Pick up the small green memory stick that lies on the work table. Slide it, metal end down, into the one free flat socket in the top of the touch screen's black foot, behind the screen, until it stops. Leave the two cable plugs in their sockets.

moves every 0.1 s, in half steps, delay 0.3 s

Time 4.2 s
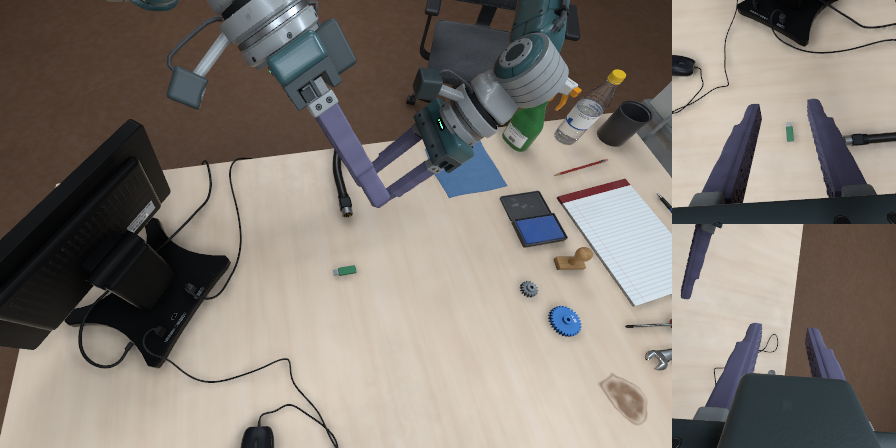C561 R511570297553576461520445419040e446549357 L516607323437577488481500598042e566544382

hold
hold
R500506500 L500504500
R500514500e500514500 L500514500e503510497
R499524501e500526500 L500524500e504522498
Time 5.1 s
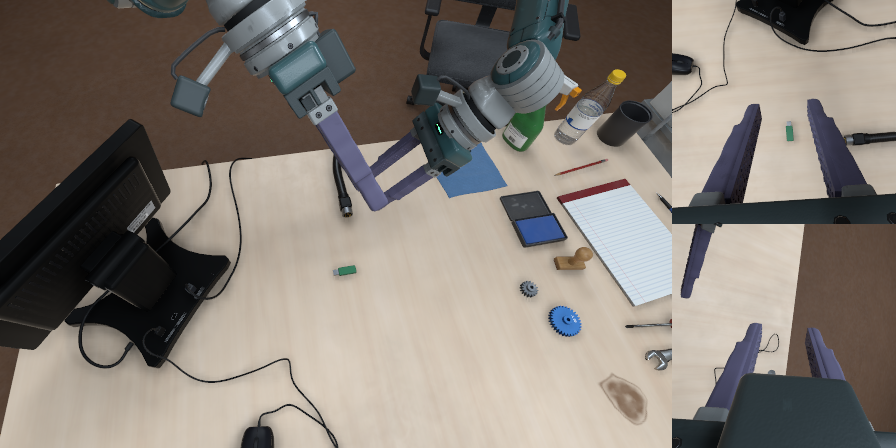C561 R511575298553576461520445419040e446554358 L516611323437577488481500598042e566548381

R500552500e499546501 L499552501e496546499
R500546500e500544500 L500546500e500544500
R500542500e501544499 L500542500e501544501
R500544500e501544499 L500544500e500546500
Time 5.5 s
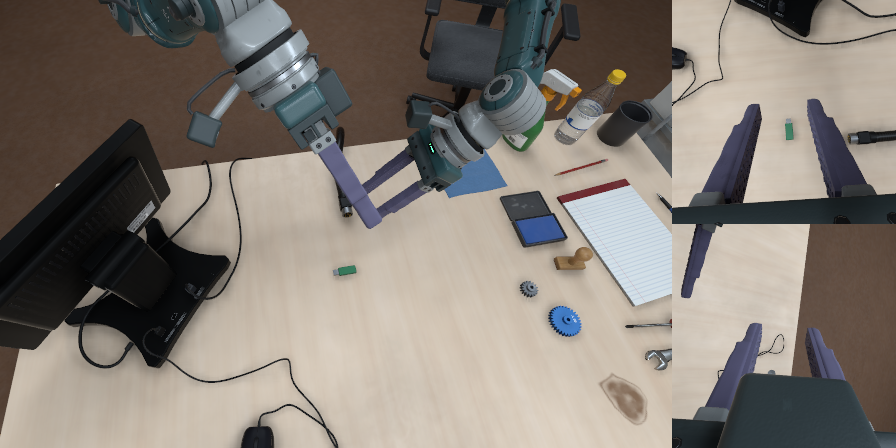C561 R511584298553576461520445419040e446563359 L516620323437576488482500598042e565557381

R500544500e500544500 L500546500e500544500
R500542500e501544499 L501544499e500544500
R500544500e501544499 L500544500e500544500
R500544500e501544499 L500544500e501544501
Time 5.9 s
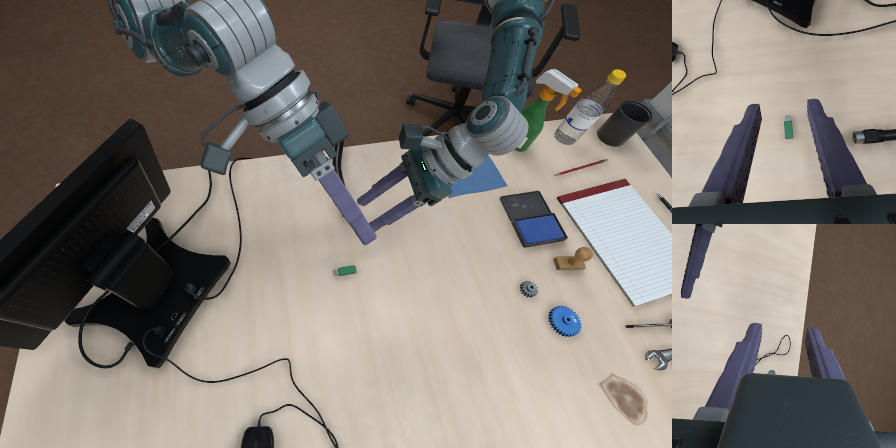C561 R511594297553576461520445419040e446572358 L516630323437577488481500598042e565566381

R500546500e500544500 L500546500e500544500
R500544500e501544499 L500544500e500544500
R500546500e500544500 L500544500e500546500
R500542500e501544499 L500542500e501544501
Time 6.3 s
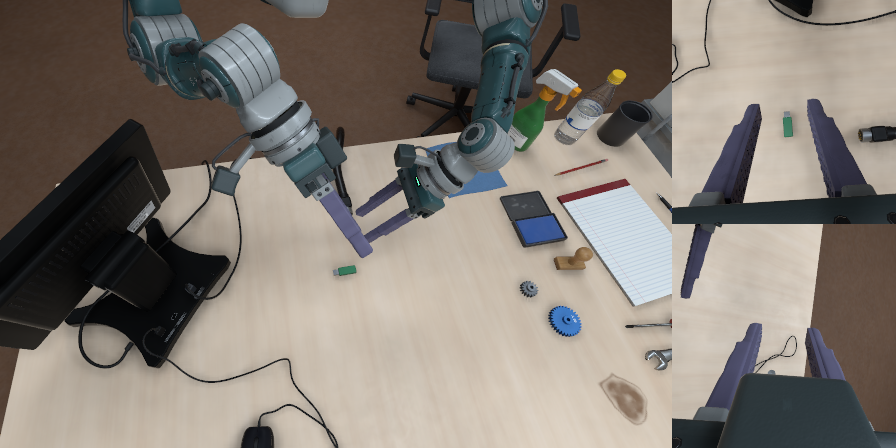C561 R511602298553576461520445419040e446581359 L516638323437577488481500598042e565575381

R500544500e500544500 L500544500e500546500
R500542500e501544499 L500542500e500544500
R500544500e501544499 L500544500e500544500
R500546500e500544500 L500546500e500544500
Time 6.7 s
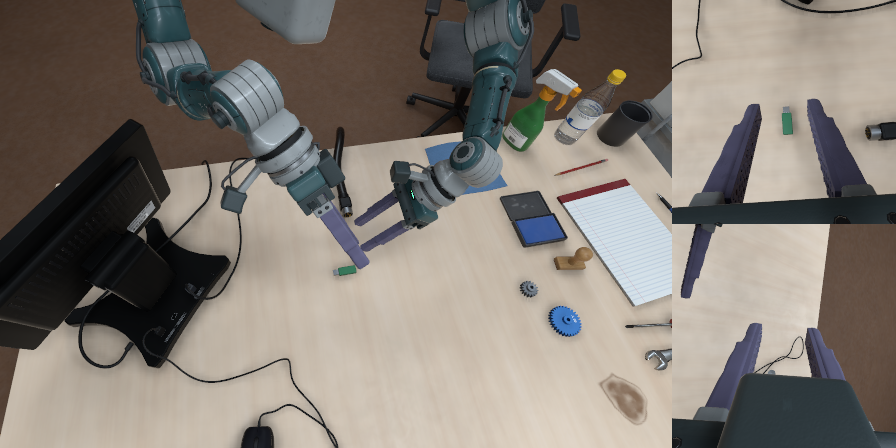C561 R511612297553576461520445419040e446590359 L516648323437577488481500598042e565584381

R500546500e500544500 L500546500e500544500
R500544500e501544499 L500544500e500544500
R500542500e501544499 L500542500e501544501
R500542500e501544499 L500544500e500544500
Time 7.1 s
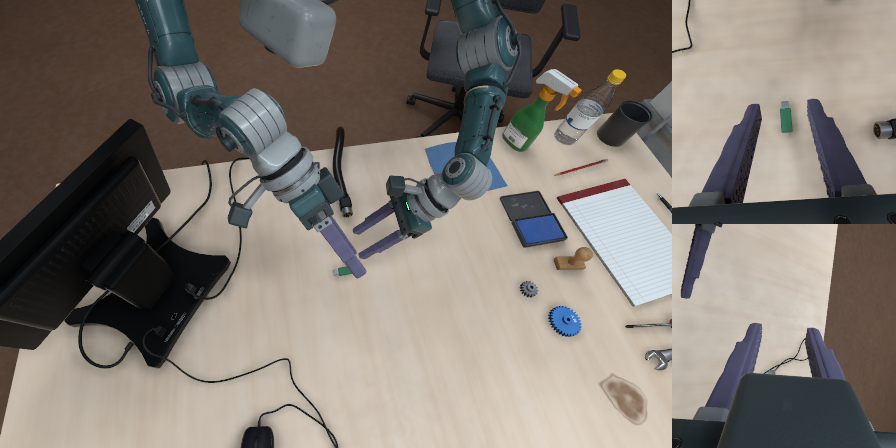C561 R511621297553576461520445419040e446599359 L516657323437577488481500598042e565593381

R500544500e500544500 L500546500e500544500
R500544500e500544500 L500544500e500544500
R500540500e500542497 L500538500e503544500
R500532500e503542494 L500532500e507542501
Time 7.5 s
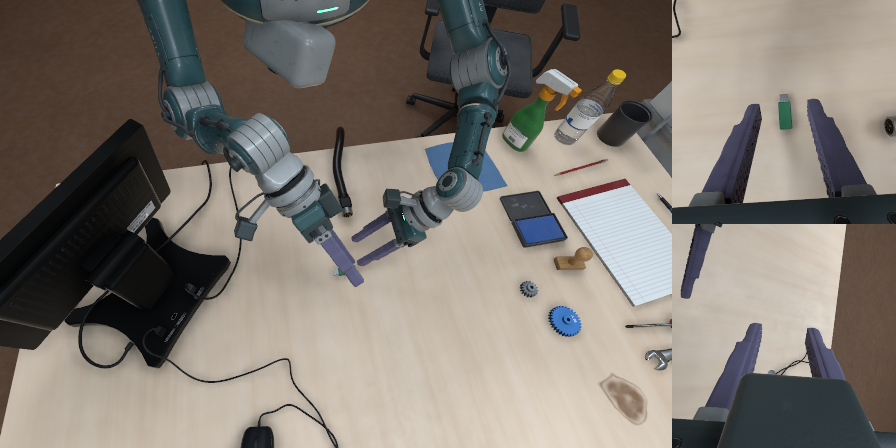C561 R511630297553576461520445419040e446608358 L516666323437577488481500598042e565602381

R500522500e501530496 L501522501e506530503
Re501514499 L500510500e503514500
R500504500 L500504500e499504499
hold
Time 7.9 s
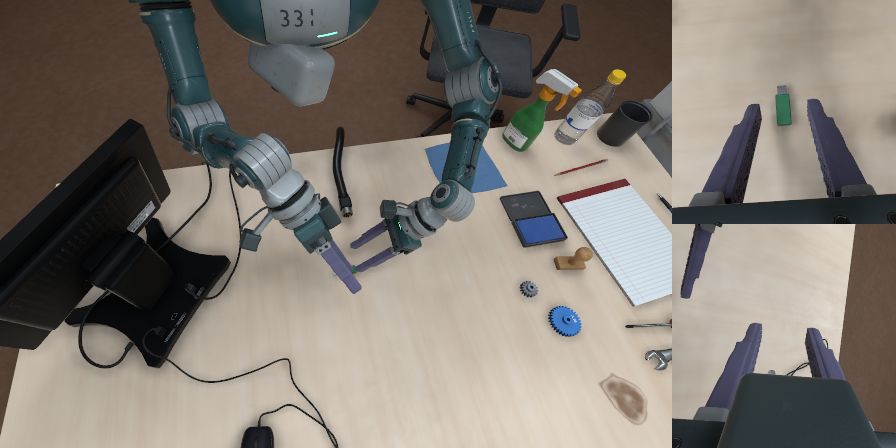C561 R511636297553576461520445419040e446616358 L516673323437577488481500598042e566610382

hold
L499502499500500500490
L493510499
L487520496
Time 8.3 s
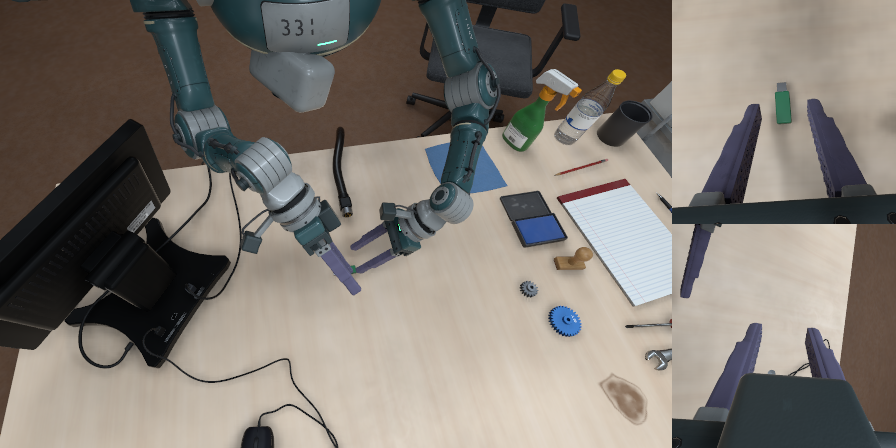C561 R511637297553576461520445419040e447616358 L516673323437577488481500598042e566610382

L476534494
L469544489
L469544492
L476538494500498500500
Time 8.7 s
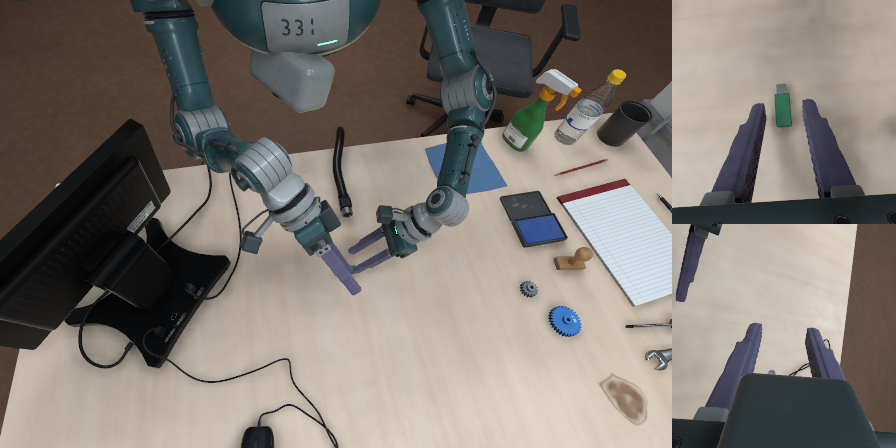C561 R511637297553576461520445419040e446616358 L514677322437576488482500598032e563612380

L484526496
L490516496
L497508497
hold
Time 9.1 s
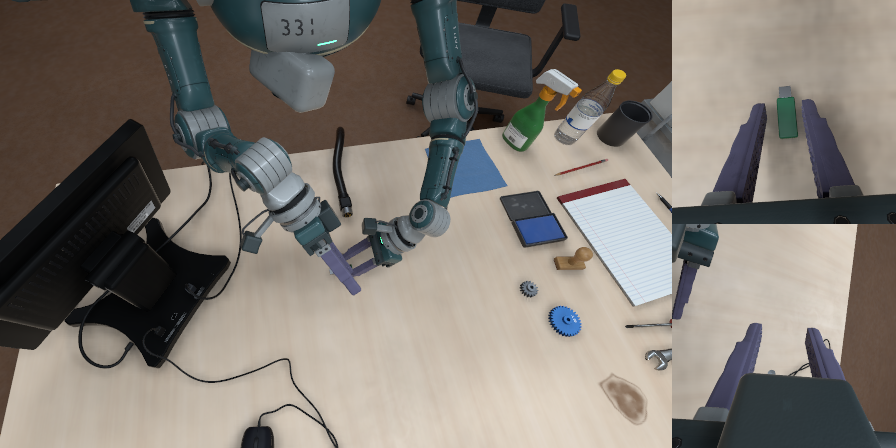C561 R511637297553576461520445419040e447616358 L508684321436576488481500598032e555613377

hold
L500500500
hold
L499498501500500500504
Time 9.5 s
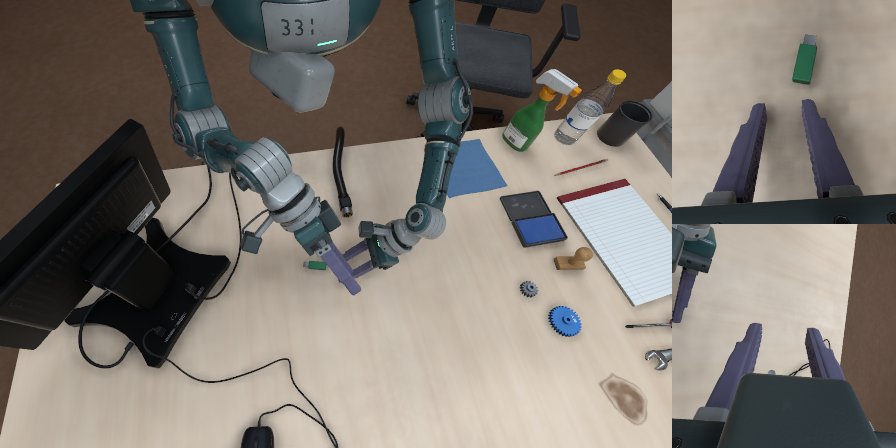C561 R511637297553576461520445419040e446616358 L508685320437576488481500598032e554613376

L499490501501502499500
L489484503501508499500
L475480506500516497500
L456484511498524496496
L444488516500530494500
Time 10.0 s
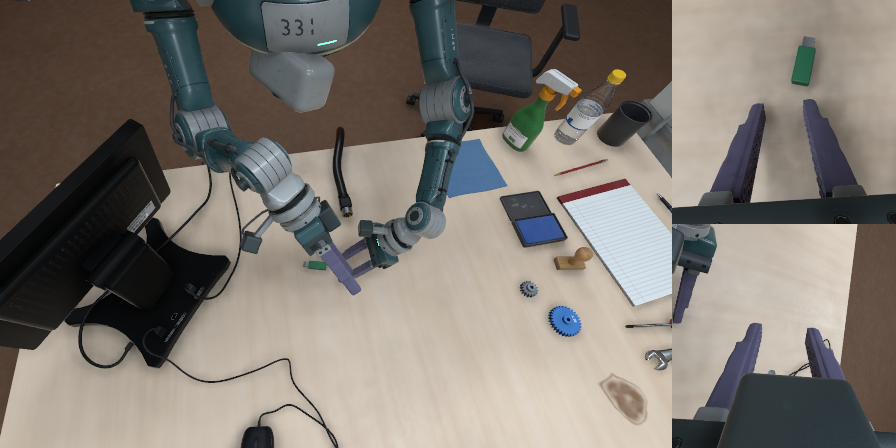C561 R511637297553576461520445419040e446616358 L507684321437577489483499598036e555613376

L442496514500530494500
L451504514501524496506
L465512511501516496500
L477518503
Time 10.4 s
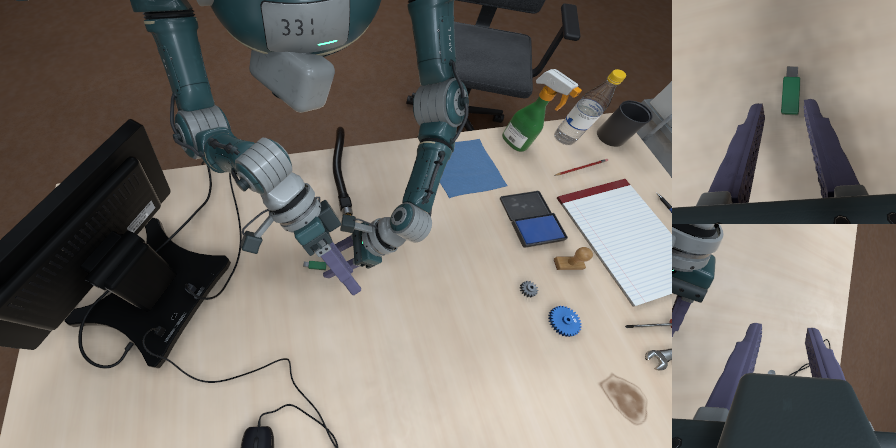C561 R511637297553576461520445419040e447616358 L497681323439579501501500600036e549611371

L486520500
L492516500
L496508502500500500500
L497504500
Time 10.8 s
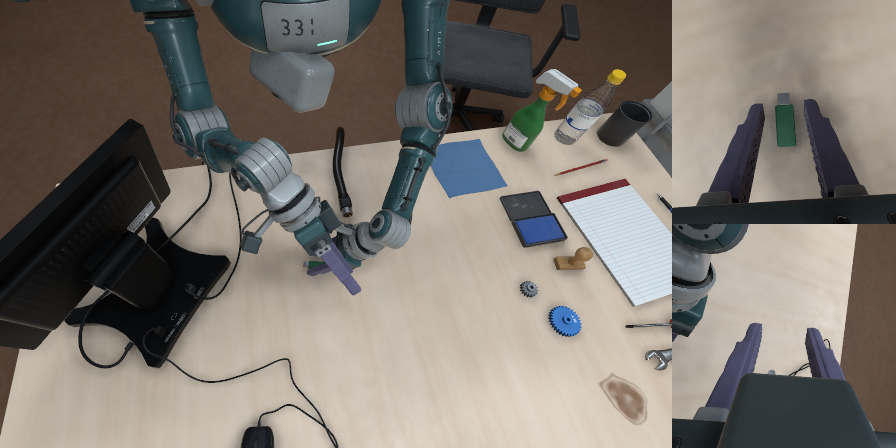C561 R511637297553576461520445419040e447616358 L492685325440580505508500600032e541610368

hold
hold
hold
hold
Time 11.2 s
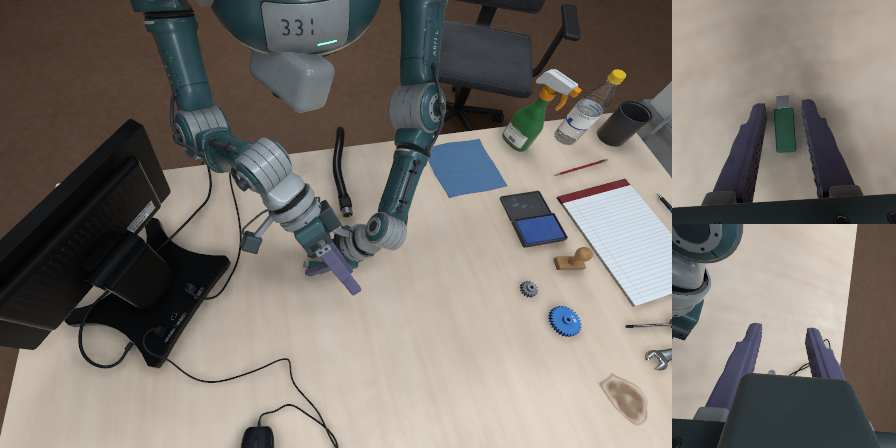C561 R511637297553576461520445419040e446616358 L491686325440580506509499600032e539609368

hold
L500500500500500500468
hold
hold
L500500500
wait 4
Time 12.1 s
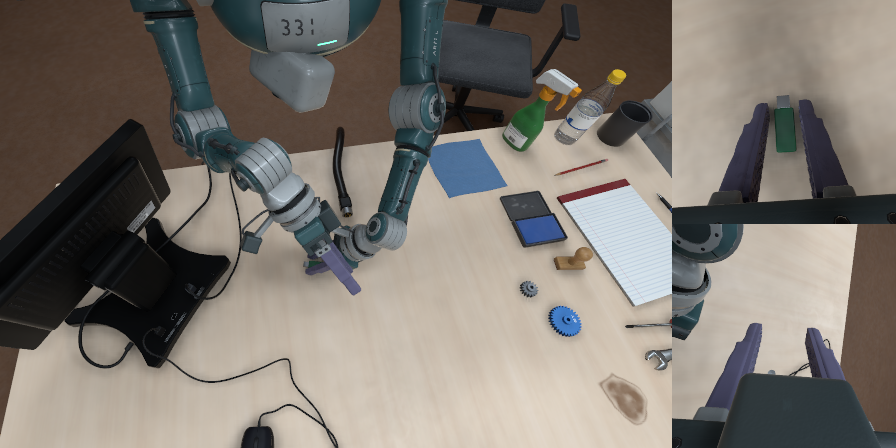C561 R511637297553576461520445419040e446616358 L491686325440580506509499600018e539609368

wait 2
L507490498
L516480498
L535468498
L548462496
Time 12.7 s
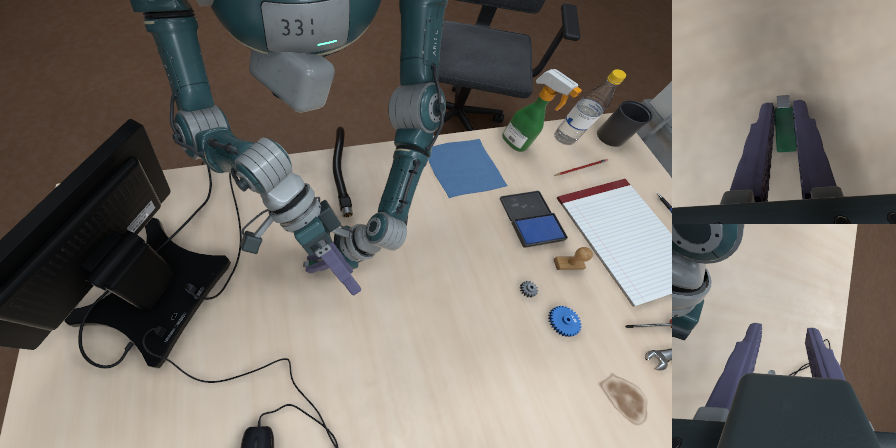C561 R511637297553576461520445419040e446616358 L491685324440580505508500600017e540610368

L548464496
L537474496
L518488498
L506496500
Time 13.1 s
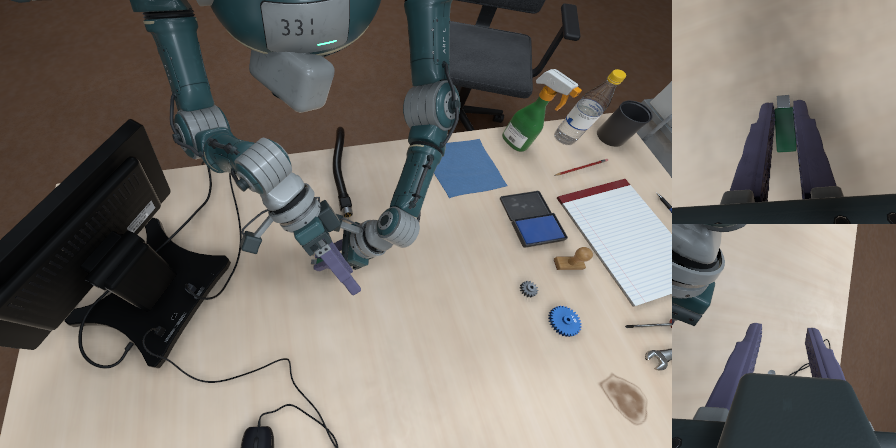C561 R511637297553576461520445419040e446616358 L498679324440580505508500600017e550610370

hold
hold
hold
L503498497492506500500
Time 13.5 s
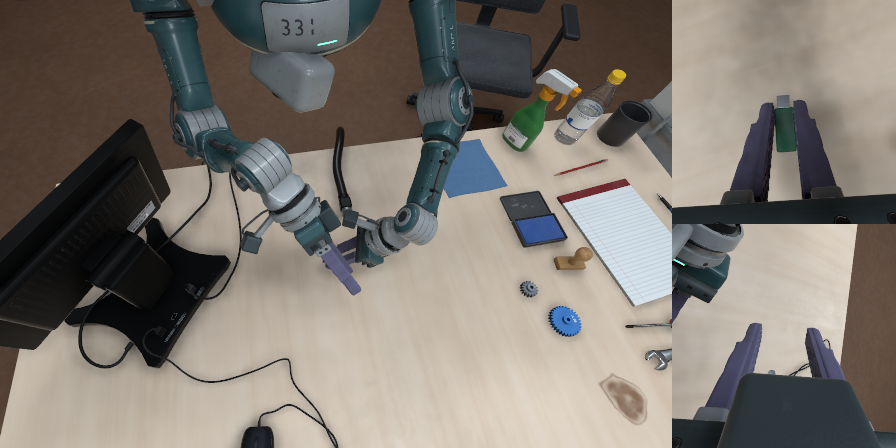C561 R511637297553576461520445419040e446616358 L502676324440580506509499600017e552609370

L507494493482516499500
L515490484466530498500
L519484477453544497500
L522480474443554496500e531490505
L523476470436560494500
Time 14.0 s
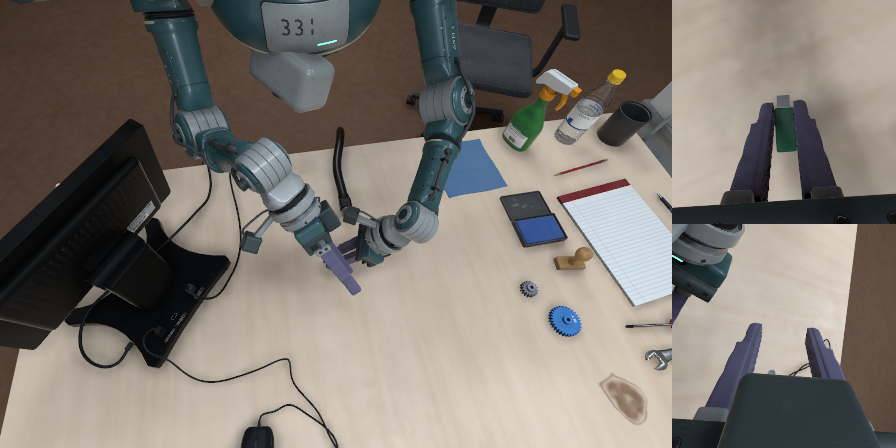C561 R511637297553576461520445419040e446616358 L503675322441581502519512597017e554609371

L525476468433562495500
L523474470432564493500
L520476470433562489500
L519476468433562486500
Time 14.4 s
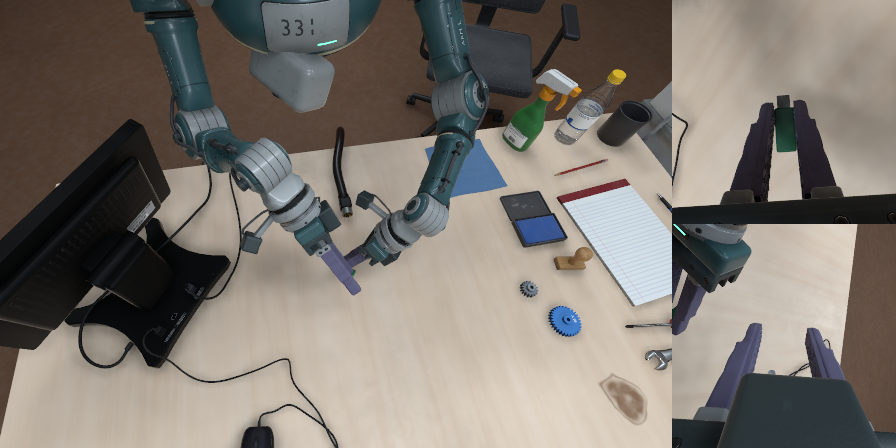C561 R511637297553576461520445419040e446616358 L508671316443581490555547569017e560608373

L516476466434562482500
L516474466433562478500
L515474467433560475500
L515474467433560475500
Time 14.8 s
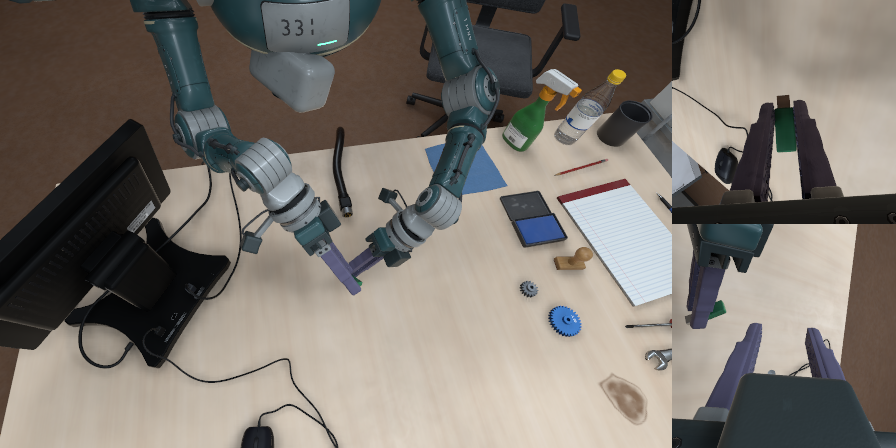C561 R511637297553576461520445419040e446616358 L512666310443579478579560514017e564606374

L515474467434560473500
L513474466436560469500
L512476467437558465500
L512474467437556459500
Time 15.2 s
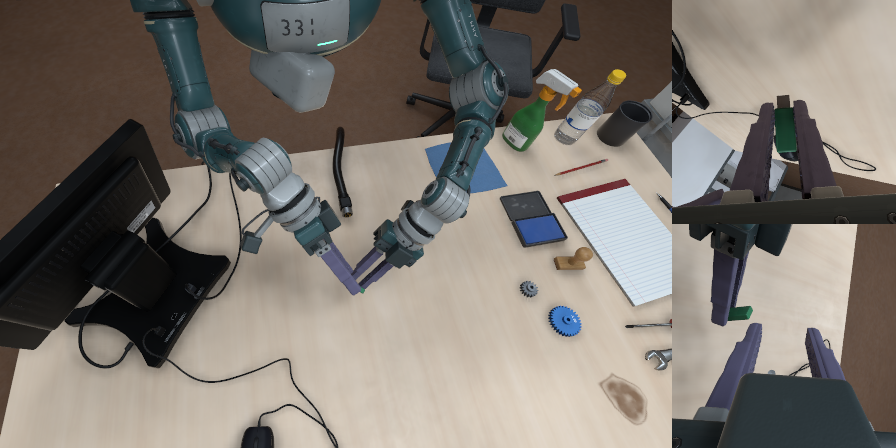C561 R511637297553576461520445419040e446616358 L515661303445576465581538455017e567605375

L512474467438554458500
L512474467440554459500
L511476469442550462500
L509478473448544464500
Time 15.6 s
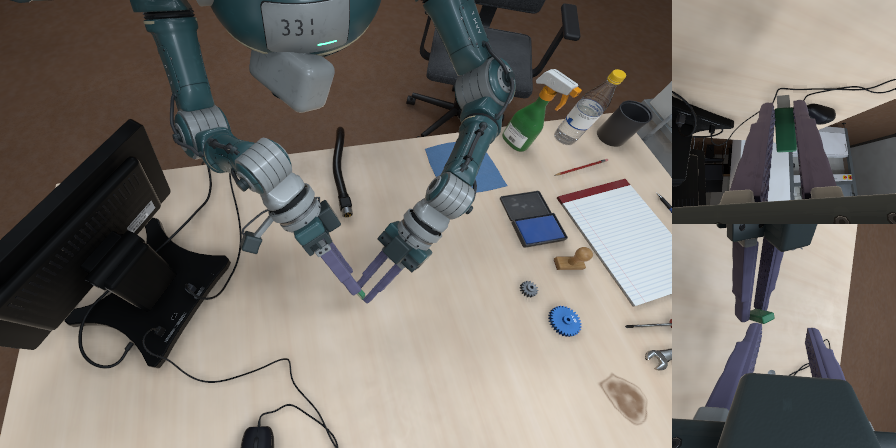C561 R511637297553576461520445419040e446616358 L518655296450572452555484418017e569603375

L507484481461532474500
L504488487474522484500
L501494493487512490500
hold
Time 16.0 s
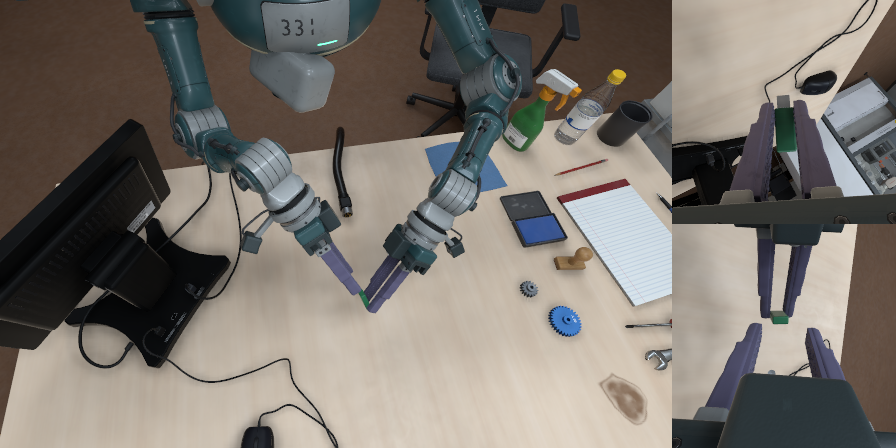C561 R511637297553576461520445419040e446616358 L519651291451567444526451417017e571602375

L500500500500500500500
L500500500
hold
R503504500500500500491
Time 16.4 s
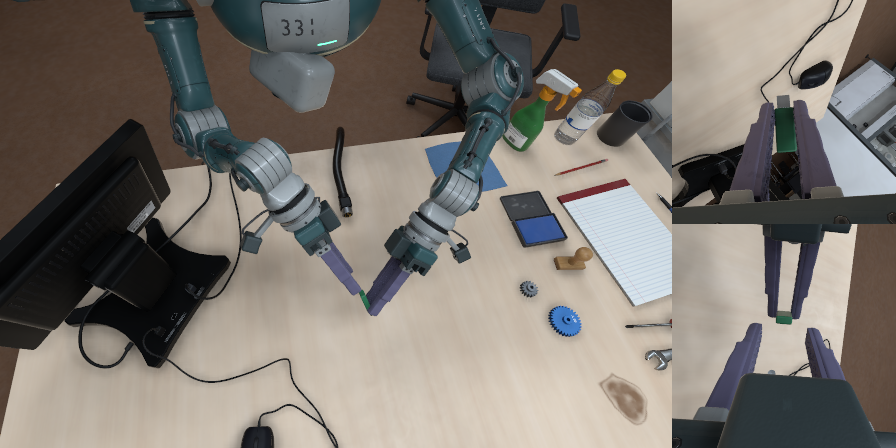C561 R511637297553576461520445419040e446616358 L519650290450566443520445419017e571601375

R507510496
R514520491
R519528485
R521532484500500500500
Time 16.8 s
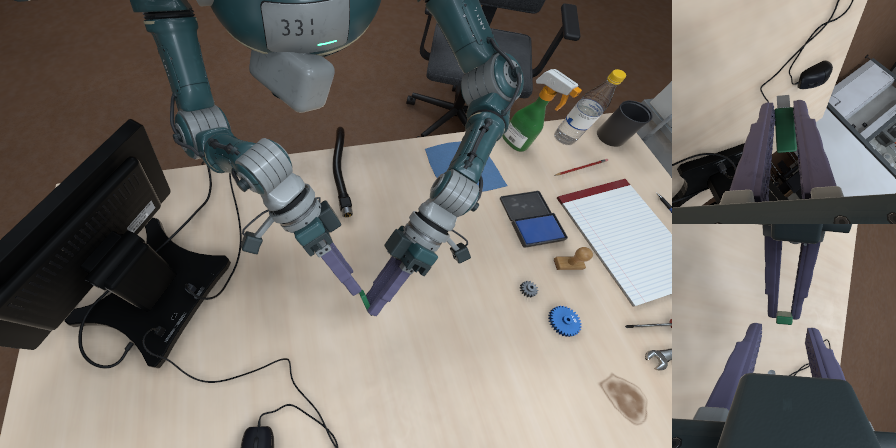C561 R512638297553576461520445419040e447616358 L519650290450566443520445419017e571601375

R519530485
R515522490
R510514493500500500500
R506508497
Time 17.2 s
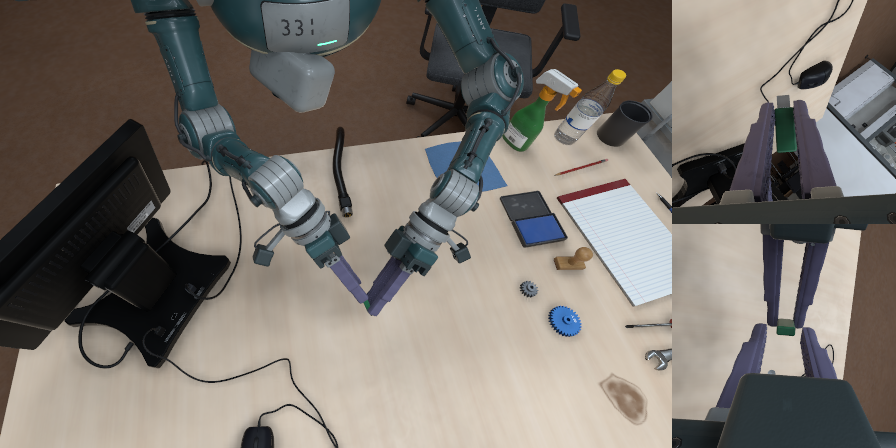C561 R516644294553576462520445419031e449615357 L519650290450566443520445419017e571601375

hold
hold
hold
R500500500500500500469
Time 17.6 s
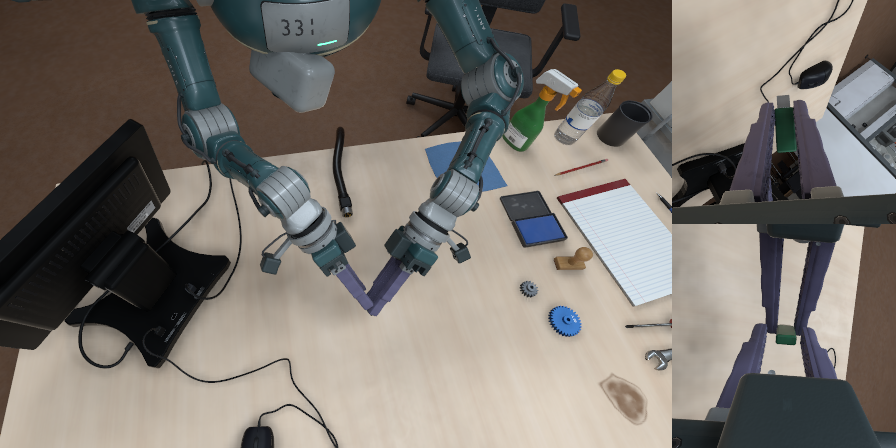C561 R517646293553576462520445419031e451615357 L519650290450566443520445419017e571601375

hold
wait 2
R500500500
hold
hold
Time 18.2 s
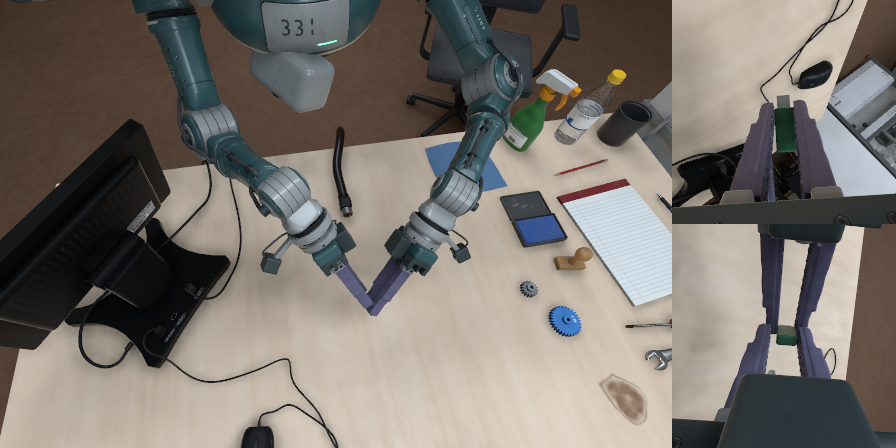C561 R517646293553576462520445419018e451615357 L519651291450566443520445419017e571601375

hold
L501500499500500500515
L501500499500500500512
hold
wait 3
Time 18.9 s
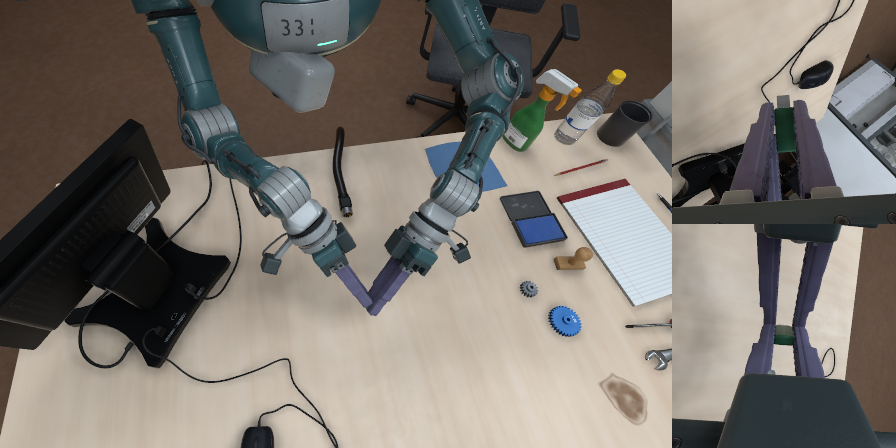C561 R517646293553576462520445419017e451615357 L519651290450566443520445419018e571601375

R500498500 L502498504500500500521
R497496503 L506492508
R492492503503504500500 L516478518e527484515
R483492503507510498500 L528460532
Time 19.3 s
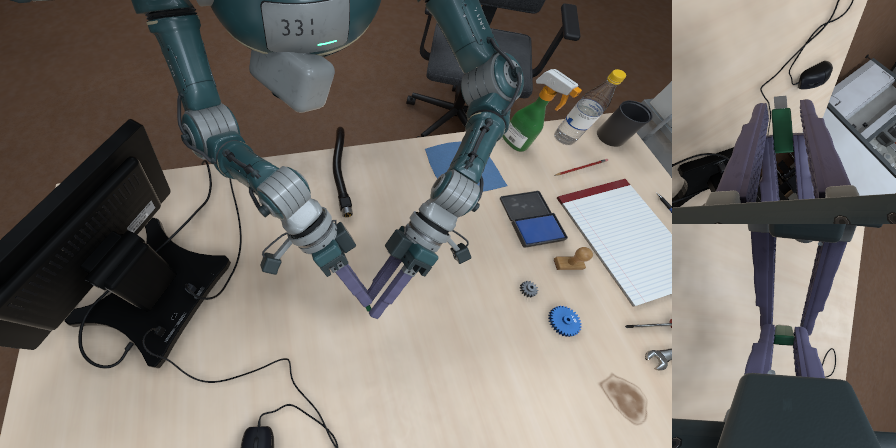C561 R517646293553576462520445419017e451615357 L520650290450566443520445419029e571601375

R469494501517524491500 L538444542
R453500500528542485500 L542436548
R436506494541562481500 L538440544
R426512490550576479500 L528454532
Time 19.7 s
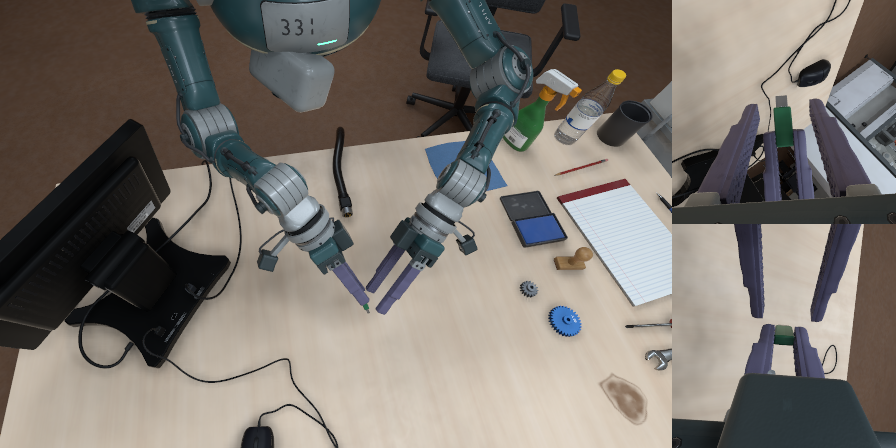C561 R515644294552576462516447416017e449615358 L524645295450566443520445419050e578597380

R420514488556584476500 L515472519
R419516489557586475500
R421514491555588475500e514498502
R421512491552590478500e517496500
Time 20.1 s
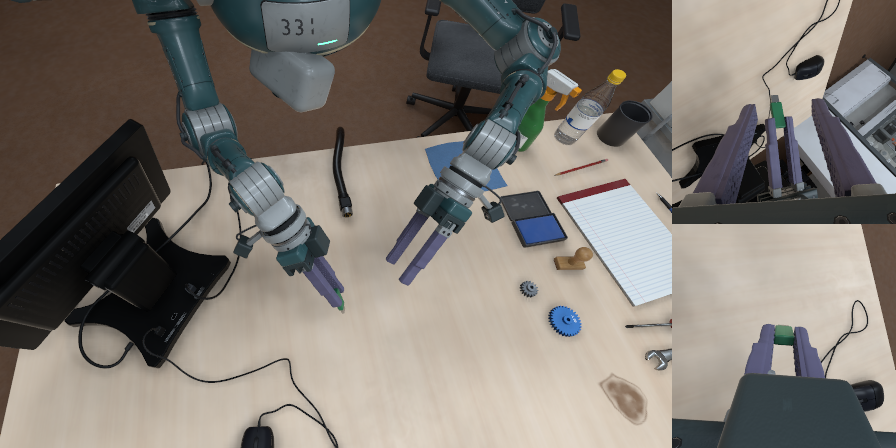C561 R502646292546581463470475408017e449617360 L530634303451566443520445419050e586592386

R419510492550592482500
R419506492546592486500
R419502492544594489500
R421502493542594490500
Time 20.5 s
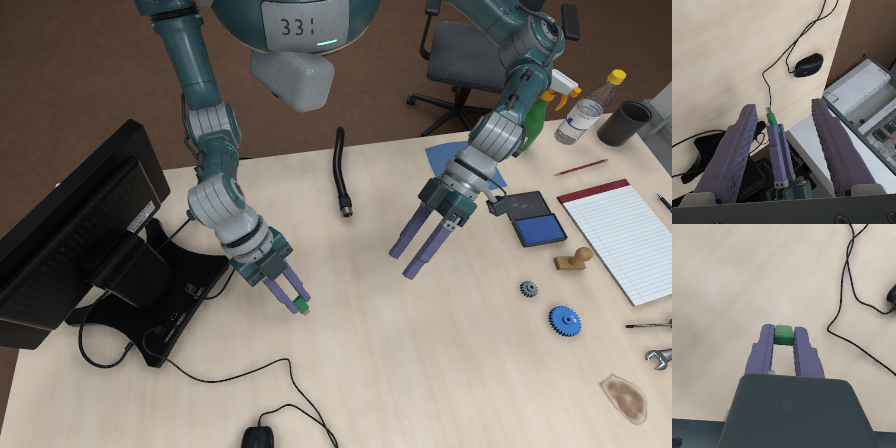C561 R486648290540586468420515441017e452616360 L531633303450566443520445419050e586592387

R419502495541596492500
R419502495539596493500
R419502498537596496500
R419502503531596502500
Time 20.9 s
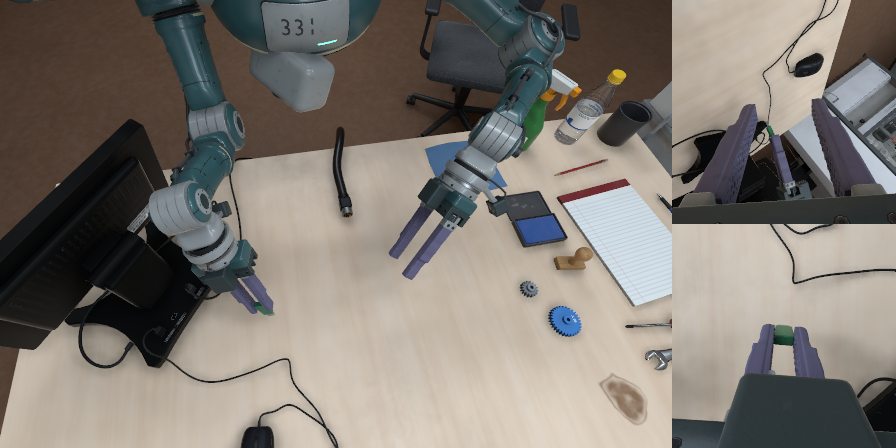C561 R470649289528592474405531509017e453613356 L531633303450566443520445419050e586592387

R418504508526598508500
R417506512522598515500
R417506515519598518500
R417506518517598519500
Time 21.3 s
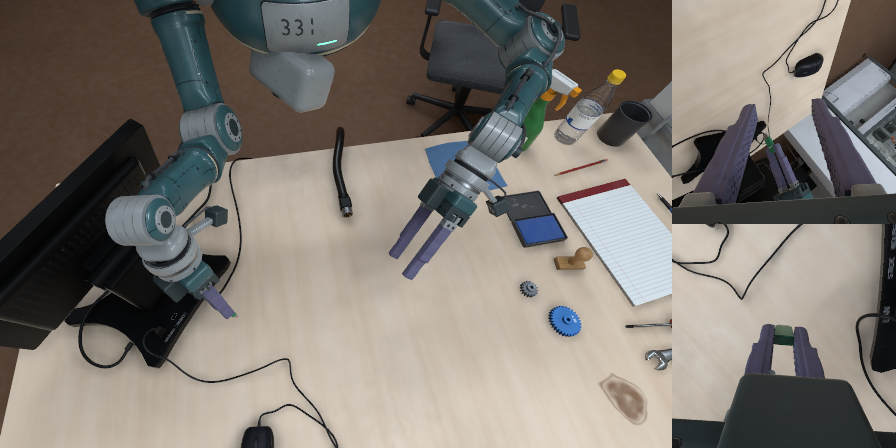C561 R451649289513598483441521578017e453609351 L531633303450566443520445419050e586592387

R418506519517596519500
R424510519517590519500
R438518516515576517500
R455532512510554512500
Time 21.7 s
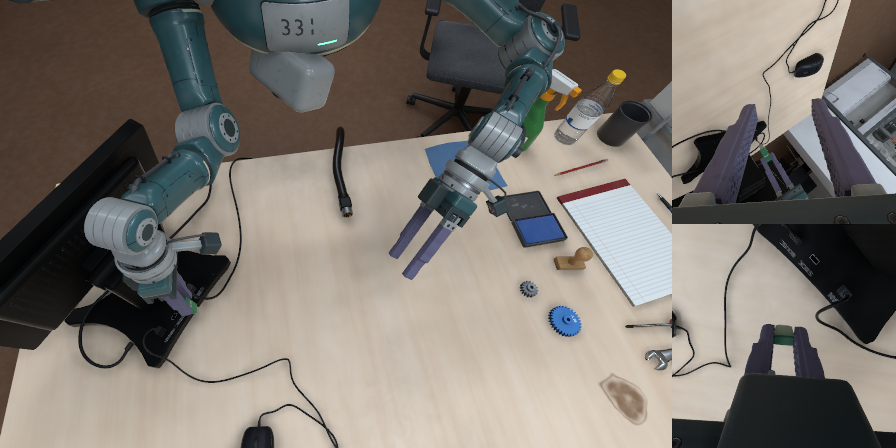C561 R436651292495600492494508600017e452606348 L531633303450566443520445419050e586592387

R473544508504532507500
R489550503
R499546501500504500500
R500534500
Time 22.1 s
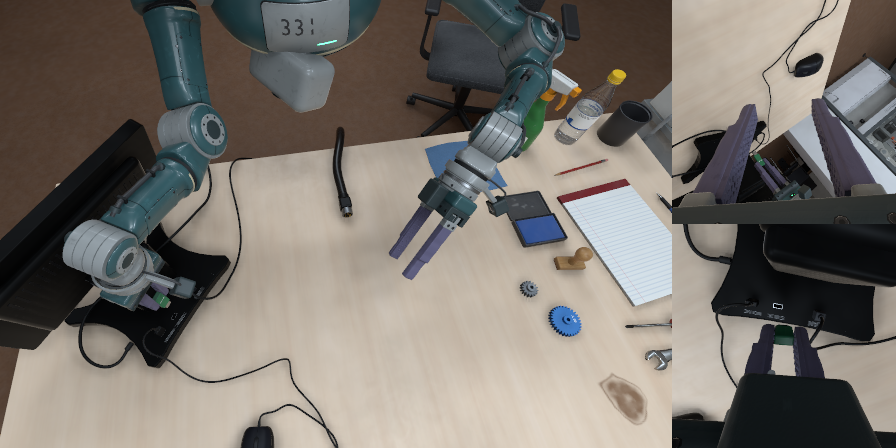C561 R425655295484599507540500592017e447603344 L531633303450566443520445419050e586592387

R501520499
R501508499
hold
R500500500
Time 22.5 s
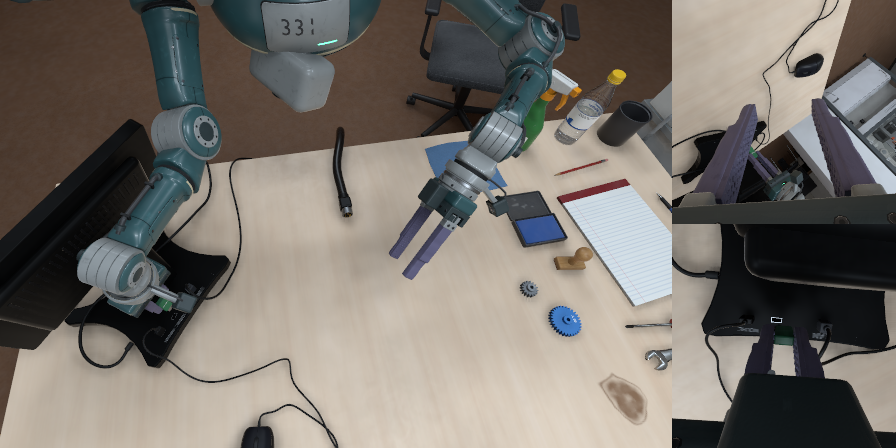C561 R424664295484598508543500590017e446604345 L531633303450566443520445419050e586592387

hold
R499500499
R496506493
R494514489
R494520492
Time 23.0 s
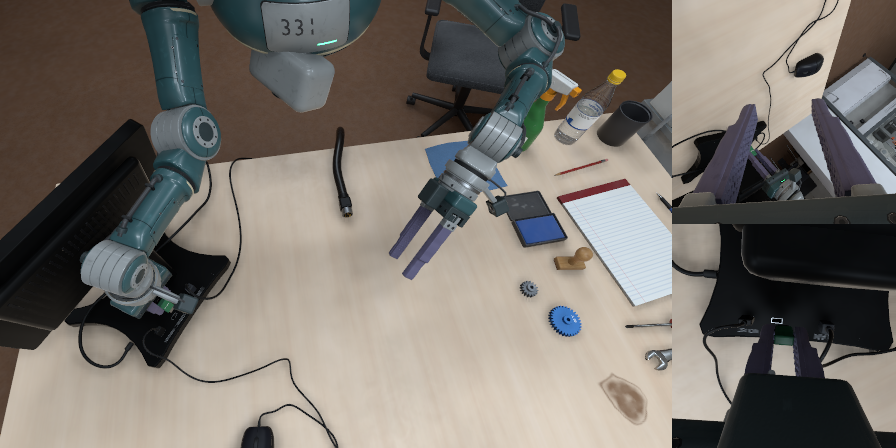C561 R424664295484598508543500590017e446604345 L531633303450566443520445419050e586592387

R497520497
R500516500
R501512499
R499508499
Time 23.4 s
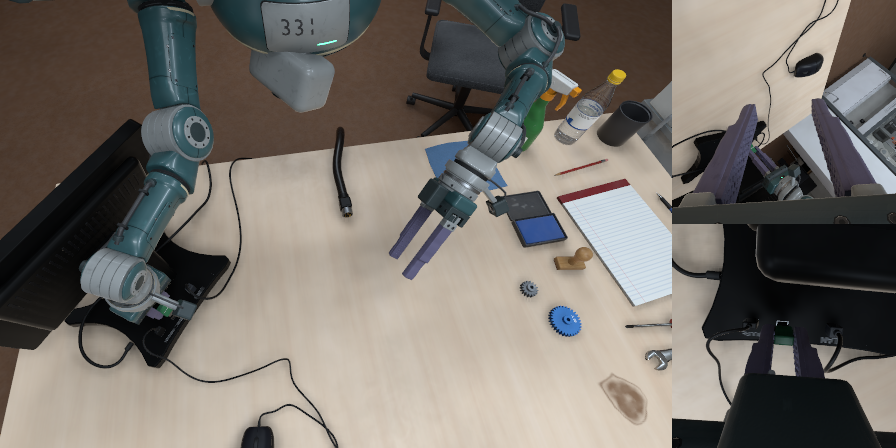C561 R423668293484598508543500590017e444602343 L531633303450566443520445419050e586592387

R499506499
hold
hold
hold
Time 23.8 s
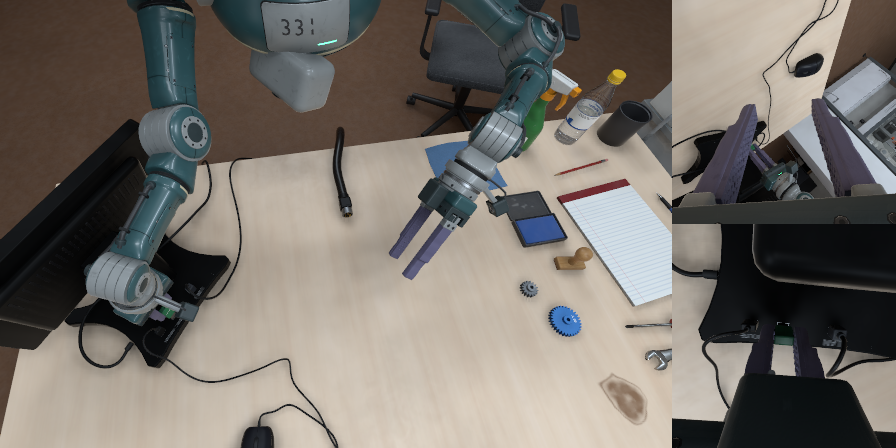C561 R423670293484598508543500590017e443602343 L531633303450566443520445419050e586592387

R500502500
R500506500
R500508500
R500508500
hold
R500504500
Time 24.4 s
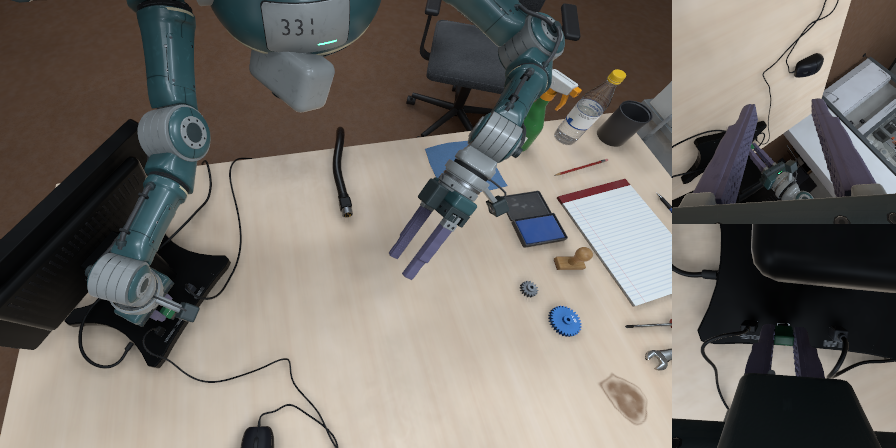C561 R423671293484598508543500590017e442602343 L531633303450566443520445419050e586592387

R499504501
R499504501
R499504501
R500506500
hold
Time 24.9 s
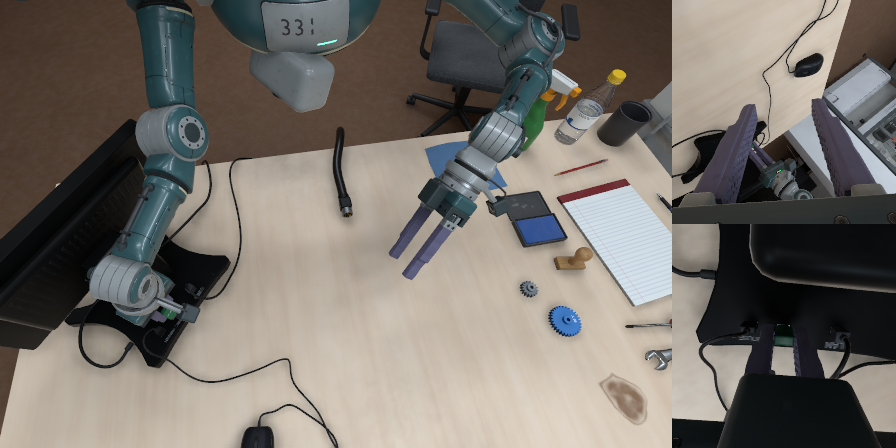C561 R423671293484599507543500590017e442602343 L531633303450566443520445419050e586592387

hold
hold
R500508500
R500512500
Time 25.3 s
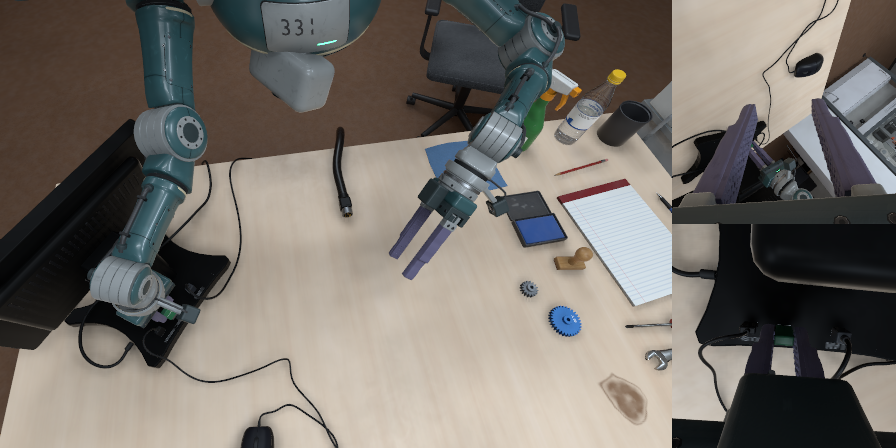C561 R423672293484598508543500590017e442602342 L531633303450566443520445419050e586592387

R500514500
R500516500 L501500501
R500518500
R500520500
R500516500
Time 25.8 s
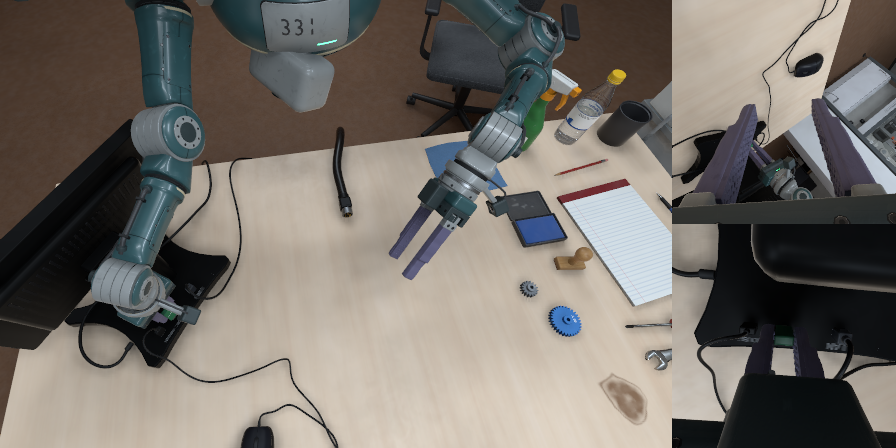C561 R423673293484598508543499590017e441600341 L530633303450566443520445419050e586591387

R500516500
hold
R501500501500500500500
hold
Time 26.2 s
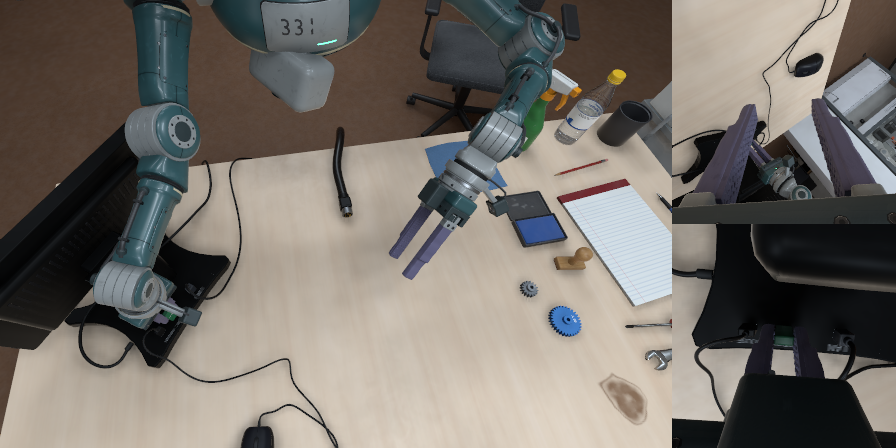C561 R423674293484598509543499590017e440599341 L531633303450566443520445419050e586591387

hold
hold
hold
R501504501
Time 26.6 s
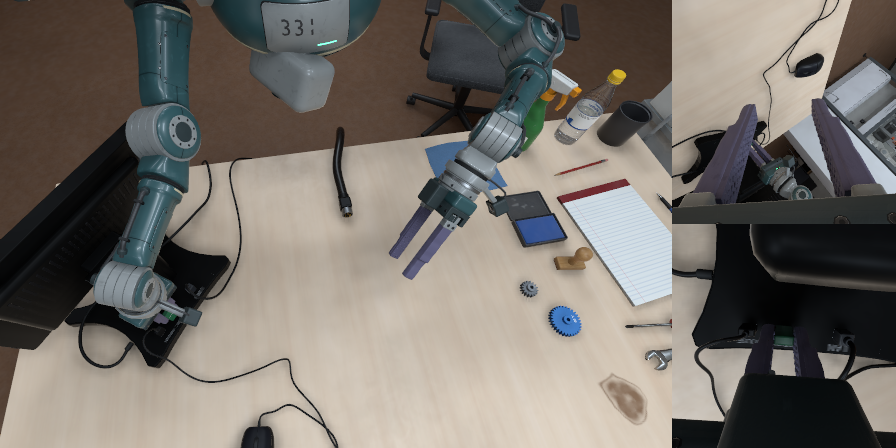C561 R423674293484598509543499590017e440600341 L531633303450566443520445419050e586592387

R501506501
R501508501
R501510501
hold
hold
